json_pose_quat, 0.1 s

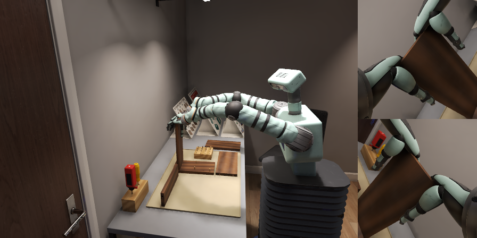R 702 -117 272, 28 14 -95, 85 42 31, 81, tips 13 -11 103, 17 79 106, 3 89 105. L 702 -30 268, 30 -12 -95, -88 35 -32, 81, tips 12 10 103, 18 -80 106, 4 -90 105. Base. Camera 349 1390 821, 21 -93 -31, -98 -21 -4
{"right": {"position": [0.702, -0.117, 0.272], "rotation": [0.084, 0.521, 0.839, 0.133], "gripper": 0.081, "thumb": [0.013, -0.011, 0.103], "index": [0.017, 0.079, 0.106], "middle": [0.003, 0.089, 0.105]}, "left": {"position": [0.702, -0.030, 0.268], "rotation": [0.091, -0.553, 0.817, -0.133], "gripper": 0.081, "thumb": [0.012, 0.010, 0.103], "index": [0.018, -0.080, 0.106], "middle": [0.004, -0.090, 0.105]}, "base": [0.000, 0.000, 0.000]}

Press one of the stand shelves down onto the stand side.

{"right": {"position": [0.705, -0.117, 0.269], "rotation": [0.083, 0.521, 0.839, 0.132], "middle": [0.004, 0.090, 0.105]}, "left": {"position": [0.705, -0.030, 0.252], "rotation": [0.090, -0.553, 0.818, -0.130], "index": [0.017, -0.080, 0.106], "middle": [0.004, -0.089, 0.106]}}
